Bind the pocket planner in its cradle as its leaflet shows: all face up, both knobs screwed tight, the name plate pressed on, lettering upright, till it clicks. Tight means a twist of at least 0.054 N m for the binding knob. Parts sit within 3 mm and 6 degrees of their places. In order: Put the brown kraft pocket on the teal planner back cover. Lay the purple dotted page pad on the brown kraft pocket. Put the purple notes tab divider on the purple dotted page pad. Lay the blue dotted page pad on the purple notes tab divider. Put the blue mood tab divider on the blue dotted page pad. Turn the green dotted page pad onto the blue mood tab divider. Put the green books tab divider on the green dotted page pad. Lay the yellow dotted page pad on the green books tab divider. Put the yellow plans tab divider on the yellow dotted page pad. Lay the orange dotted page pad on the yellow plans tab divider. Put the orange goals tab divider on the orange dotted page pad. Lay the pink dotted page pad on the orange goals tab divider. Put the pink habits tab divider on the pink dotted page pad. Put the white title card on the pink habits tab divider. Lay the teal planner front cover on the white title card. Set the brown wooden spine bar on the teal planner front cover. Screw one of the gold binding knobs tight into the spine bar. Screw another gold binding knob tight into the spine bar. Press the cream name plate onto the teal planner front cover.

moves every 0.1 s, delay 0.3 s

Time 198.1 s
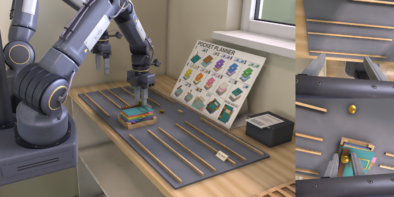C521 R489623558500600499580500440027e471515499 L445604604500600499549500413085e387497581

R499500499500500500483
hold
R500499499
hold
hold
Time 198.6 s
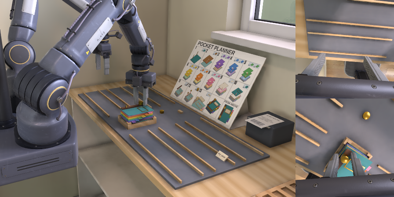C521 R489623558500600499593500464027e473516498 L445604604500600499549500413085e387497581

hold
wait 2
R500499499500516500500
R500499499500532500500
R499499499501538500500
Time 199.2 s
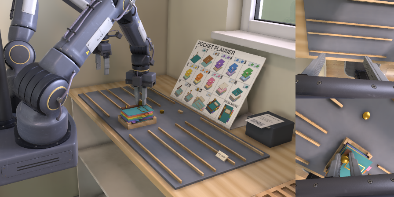C521 R489623558500600499593500464017e473516498 L445604604500600499549500413085e387497581

R498499499500537500500
R498499499500536500500
R499499500500536500500
R499499499500537500500
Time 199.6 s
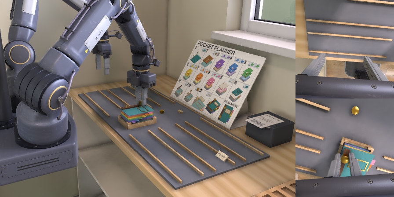C521 R489623557500600500575500434018e470515500 L445604604500600499549500413085e387497581

R499499499500535500500
R500499499500530499500
R500499500500523499500
R500499500500515500500
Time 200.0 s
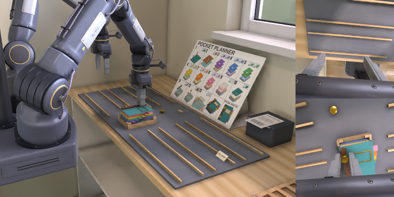C521 R489623557499600499533500405018e465514503 L445604604500600499549500413085e387497581

R500499499501510500500
R500499499501507500500
R499499499500504500500
R499499499500502500500
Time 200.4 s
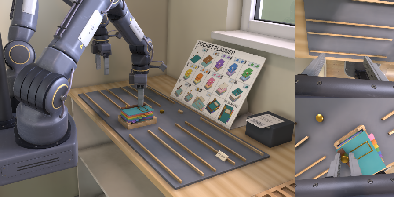C521 R489623558500600499499499400017e462514505 L445604604500600499549500413085e387497581

hold
hold
R499499499500523500500
R499500499500545500500
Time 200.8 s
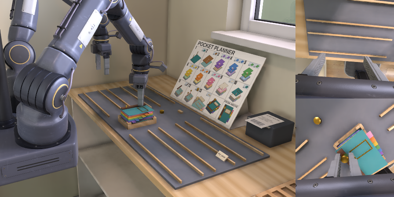C521 R489623557500600500492500400017e461513505 L445604604500600499549500413085e387497581

R500500499500557500500
R500500500500557500500
R500499499500557500500
R500499499500557499500
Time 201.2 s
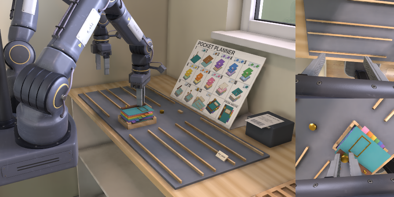C521 R489623557500600500471500404018e458513507 L445604604500600499549500413085e387497581

R500500499500557499500e483503511
R499500499500557500500
R499500499500558500500
R499499498500553500515
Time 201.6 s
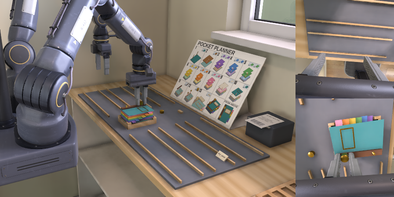C521 R489623558500600500407500464018e450514512 L445604604500600499549500413085e387497581

R499499499500535500509
hold
L500499499
R500500499500500500500
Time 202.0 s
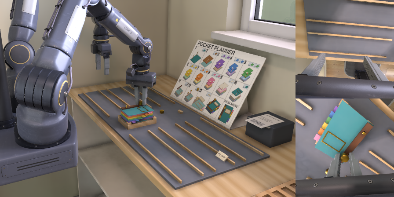C521 R489623558500600500406500534018e443516516 L445604604500600499549500413085e387497581

hold
R500499499500496500500
R500499498500478500500
R499499498501457500500
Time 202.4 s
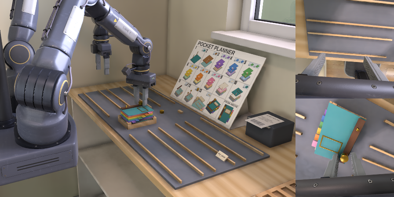C521 R489624558500600500415500553027e442516517 L445604605500600499549500413085e388497581

R500500498501446500500
R500499499500443500500
R500499499500444500500
R499499499500444500500
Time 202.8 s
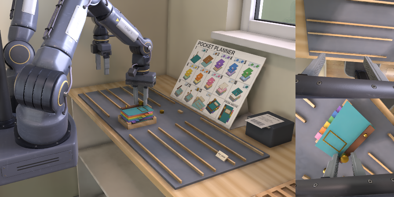C521 R489623558500600500401500515027e445515515 L445604605500600499549500413085e387497581

R500499499500445500500
R500499499500444500500
R500500499500444500500
R499499499500444500500
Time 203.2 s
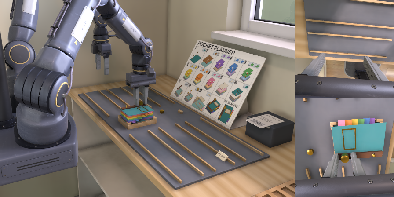C521 R489624557500600500414500449027e453513510 L445604605500600499549500413085e387497581

R499499499500444501500
R499499499500444501500
R500500499501445500500
R500499498501445500500
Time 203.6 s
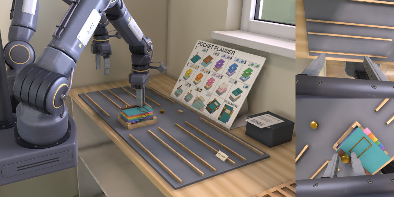C521 R489623558500600499488499401027e460513506 L445604605500600499549500413085e387497581

R500499498500445500500
R499500499500444500500
R499500500500444500500
R500500499500444500500
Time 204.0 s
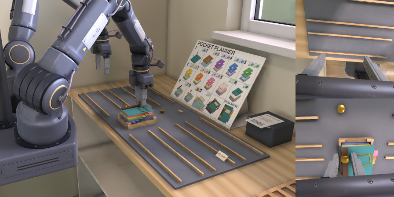C521 R489623557500600500562500422027e468514501 L445604604500600499549500413085e387497581

R500499499500444500500
R499499499500448500500
R499499499500467500500
hold
